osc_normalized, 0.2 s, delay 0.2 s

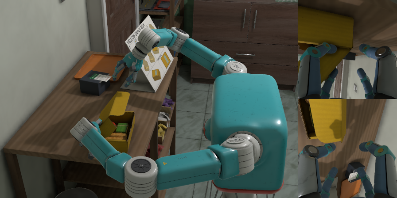R 523 -142 222, 55 5 -83, 65 -65 39, 64, tips 0 -38 123, 39 0 123, 0 39 123, -38 0 123. L 598 81 92, 17 -78 -61, 52 59 -61, 62, tips 0 38 123, 36 0 122, 0 -37 123, -39 0 123. Base. Camera 159 1238 953, 15 -85 -51, -99 -17 -2

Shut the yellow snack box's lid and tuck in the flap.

[-0.007, 0.287, -0.018, -0.005, 0.003, 0.004, -0.02, 0.000, 0.000, 0.000, 0.000, 0.000, 0.000, 0.000, 0.000, 0.000, 0.000, 0.000, 0.000, 0.000, 0.000, 0.000, 0.000, 0.000, 0.000, 0.00, 0.000, 0.000, 0.000, 0.007, 0.000, 0.000, 0.000, 0.000, 0.000, 0.000, 0.000, 0.000, 0.000, 0.000, 0.000]
